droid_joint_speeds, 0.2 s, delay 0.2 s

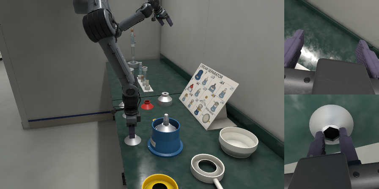R joints -9 62 -58 84 -21 -22 91, 139 -448 40, 0 0 -100, -14 -99 0, 28. L joints 16 22 -13 116 24 -94 14, 574 334 501, 61 25 -75, 40 -92 2, 94. Torso joints 767. Base. Camera 18 -1290 642, 19 89 -41, 98 -21 -2

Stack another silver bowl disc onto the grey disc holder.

[0.00, 0.00, 0.00, 0.00, 0.00, 0.00, 0.00, 0.75, 0.00, 0.00, 0.00, 0.00, 0.00, 0.00, 0.00, 0.00, 0.000, 0.000, 0.000, 0.00]
